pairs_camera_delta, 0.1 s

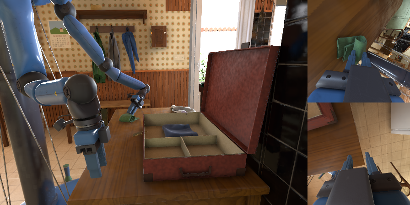R -155 182 477, 11 96 24, 0 24 -97, 40. L -158 70 1141, -42 77 -49, -35 -63 -69, 22. Base. Camera 388, -2 -97 -24

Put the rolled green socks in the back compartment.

R: position x=+0 y=+0 z=+0 | L: position x=+0 y=-1 z=+0 | base forward=+0 left=+0 turn_left=+0.0
